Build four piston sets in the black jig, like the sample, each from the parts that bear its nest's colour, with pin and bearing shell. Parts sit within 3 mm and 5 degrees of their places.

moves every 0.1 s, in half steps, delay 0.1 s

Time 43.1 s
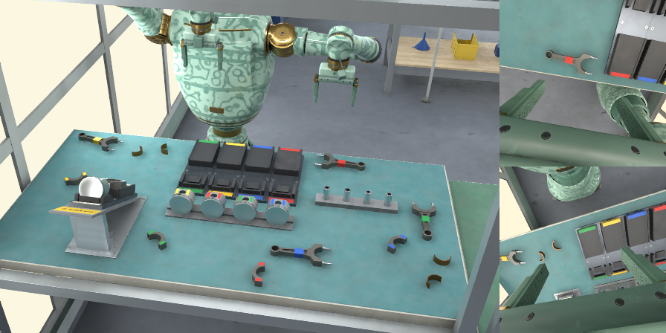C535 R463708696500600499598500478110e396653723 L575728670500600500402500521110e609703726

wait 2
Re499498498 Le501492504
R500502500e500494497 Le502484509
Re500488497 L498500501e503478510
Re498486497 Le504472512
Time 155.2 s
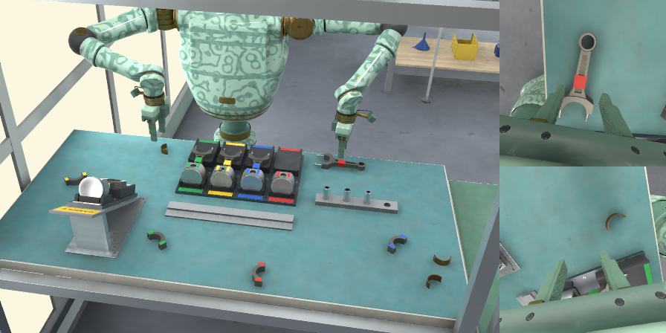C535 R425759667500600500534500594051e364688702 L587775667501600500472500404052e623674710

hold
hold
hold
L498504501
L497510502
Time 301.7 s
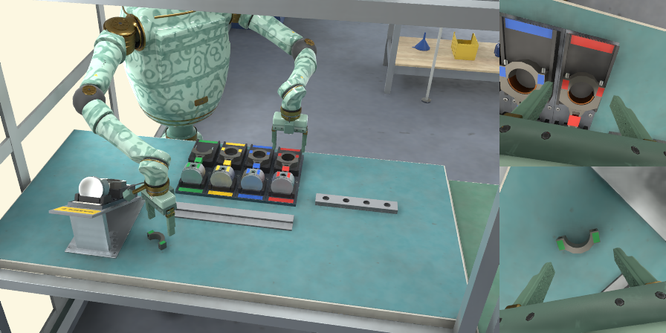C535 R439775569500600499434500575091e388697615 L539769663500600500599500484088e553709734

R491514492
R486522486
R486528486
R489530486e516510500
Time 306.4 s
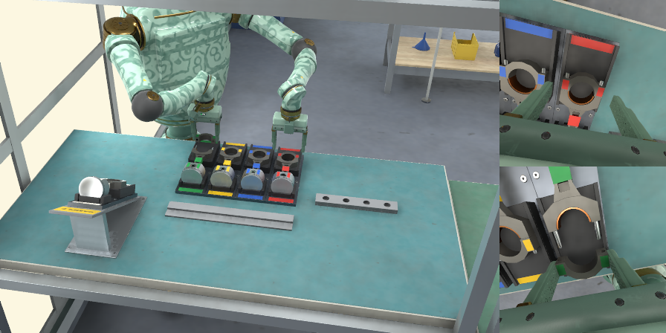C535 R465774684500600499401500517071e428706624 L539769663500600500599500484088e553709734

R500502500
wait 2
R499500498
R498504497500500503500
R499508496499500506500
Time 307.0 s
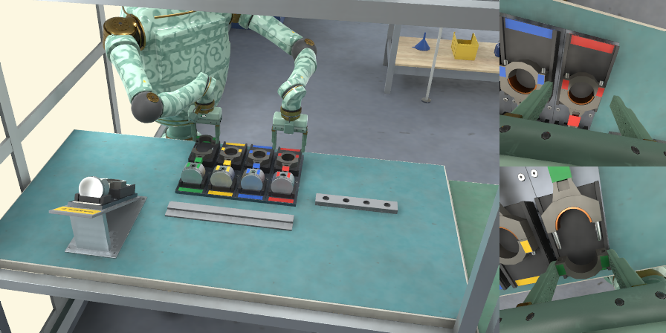C535 R465775683501600499401501517071e427707624 L539769663500600500599500484088e553709734

R499508496501498507500
R500508497
R499504498
R499500498
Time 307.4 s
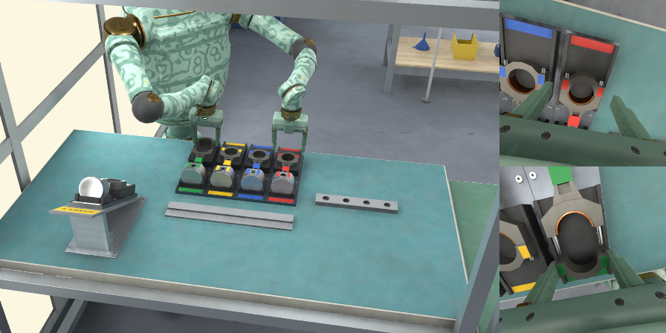C535 R465777682497600500401497516071e428708624 L539770663500600500599500484088e553709734

R502500499
hold
R500502500499502496500
R498502497498500491500
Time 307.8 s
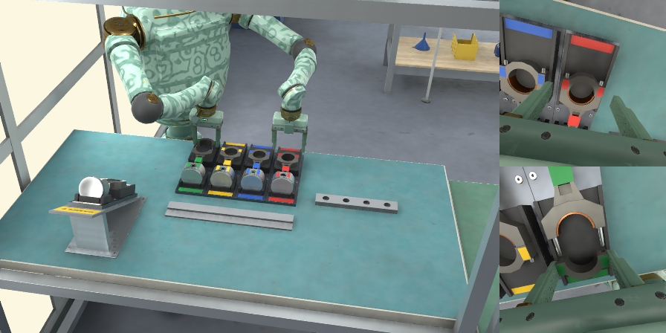C535 R466777682496600500401497516071e427708624 L539769663500600500599500484088e553709734

R497502492
R498500491500500497500
R498498491
R497498490
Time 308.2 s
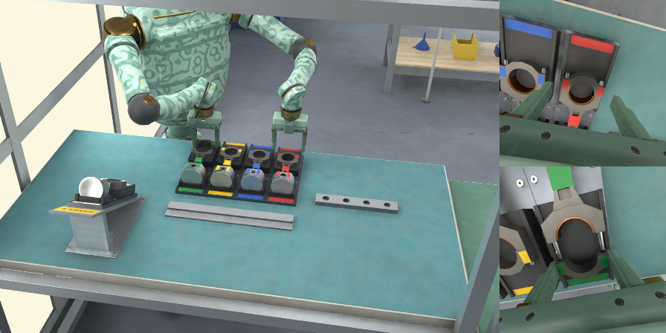C535 R465778681501600499401501516071e424709623 L539769663500600500599500484088e553709734

R499498488
R499500488
R497500490
R497498490
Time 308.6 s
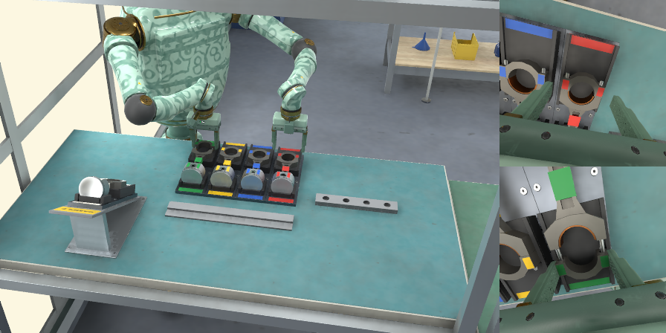C535 R465778678501600499401501516071e422708622 L539769663500600500599500484088e553709734

R498498491
R498500491
R497500490
R499500488
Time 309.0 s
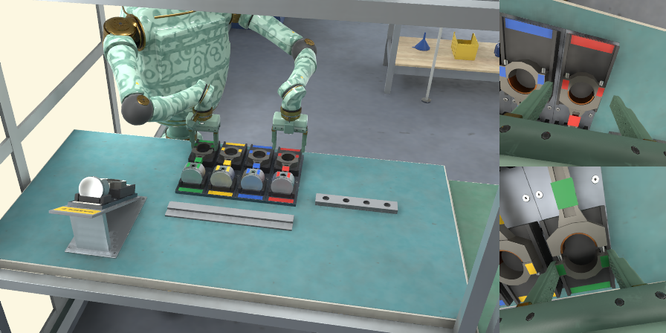C535 R464778676501600499401501516071e420708621 L539769663500600500599500484088e553709734

R499498488
R498498491
hold
hold
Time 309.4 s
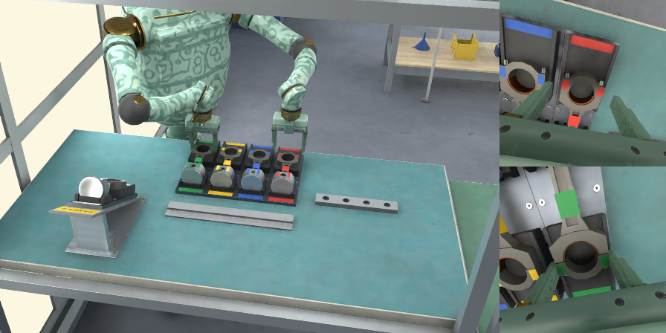C535 R464778674501600499401501516071e418707621 L539770663500600500599500484088e553709734

R500500500500500500517
hold
hold
hold
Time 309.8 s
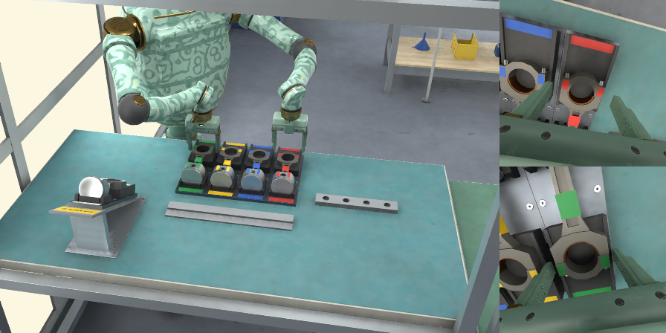C535 R464778673501600499401501516088e418707621 L539769663500600500599500484088e553709734

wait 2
R498488501 L500494510
R500474503 L502488522
R509460511 L505478539
R519450524 L508470555
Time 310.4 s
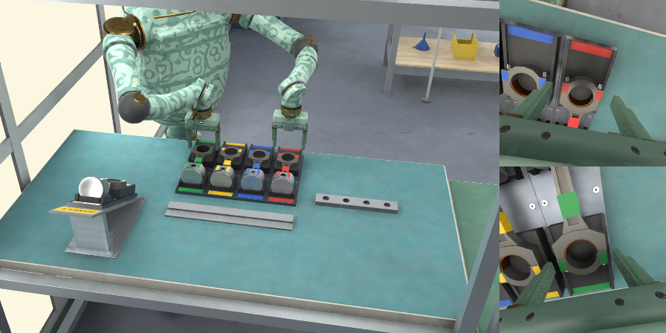C535 R464774674501600499401501516088e419705620 L539768666500600500599500484088e554709736

R535450544 L511462573
R549452563e589474532 L512460587
R558456574500500503500e599474545 L512462590
R559460576e595474553 L511466585
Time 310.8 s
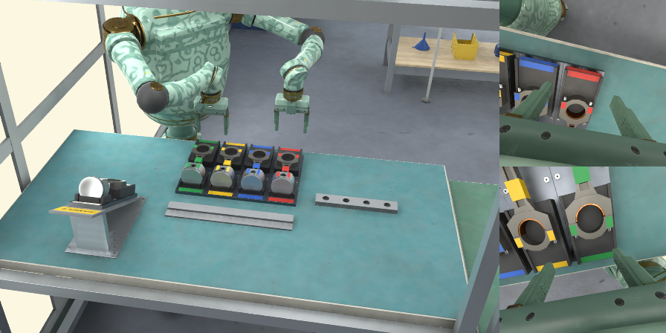C535 R473763685501600499401501516088e432699623 L541760682501600499599499484088e561704750

R559464576e586478557 L508474572
R558468574 L506482559
R552476563502500499500 L504488540
R540482550 L501492524
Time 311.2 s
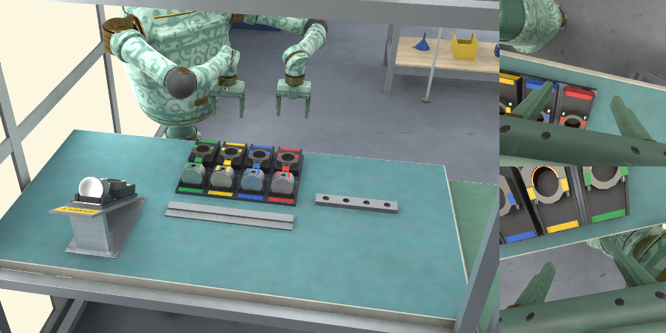C535 R486756701500600499401500516088e452693636 L543755696501600499599499484088e565700765

R527488535 L500496510503500500500
R516492520
R507496509 L500498500
hold
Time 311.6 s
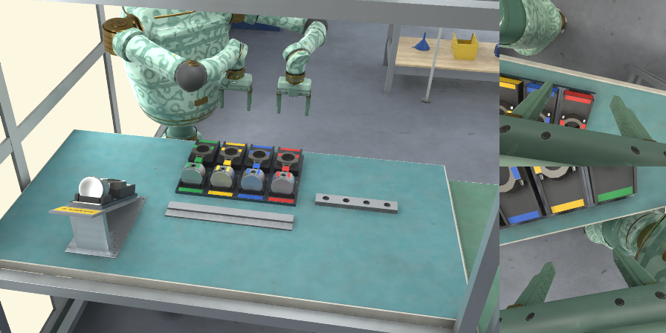C535 R492754707500600499401500516088e459691644 L544754699500600500599500484088e565699768

hold
hold
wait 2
R499502498
hold
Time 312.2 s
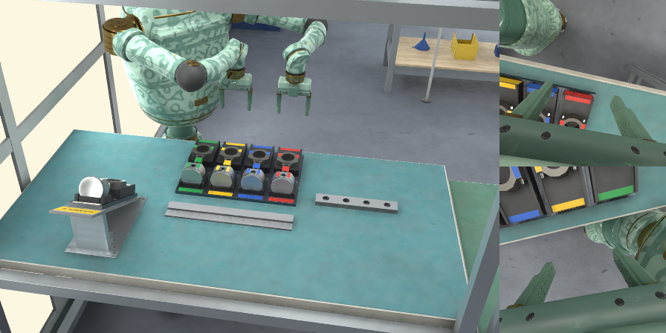C535 R492754707500600500401500516088e459691644 L544754699500600500599500484088e565698768

hold
hold
hold
hold
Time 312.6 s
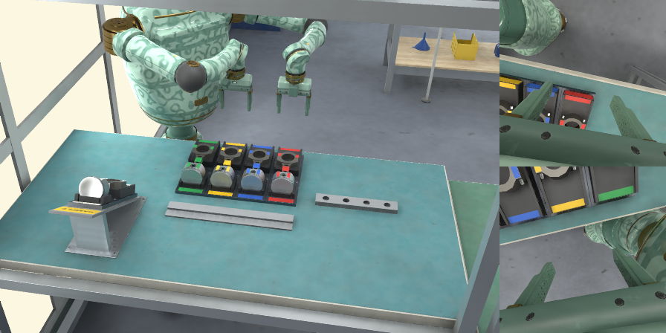C535 R492754707500600500401500516088e459691644 L544754699500600500599500484088e565698768

hold
hold
hold
hold
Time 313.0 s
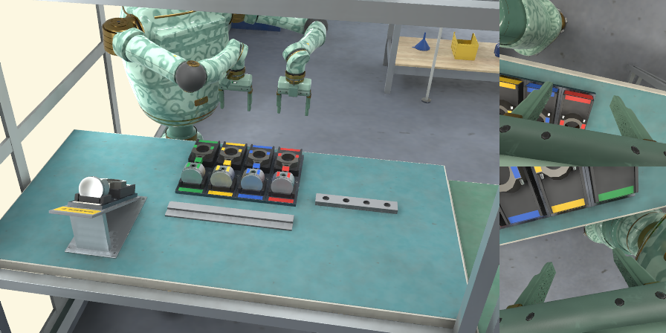C535 R492754707500600500401500516088e459691644 L544754699500600500599500484088e565698768

done
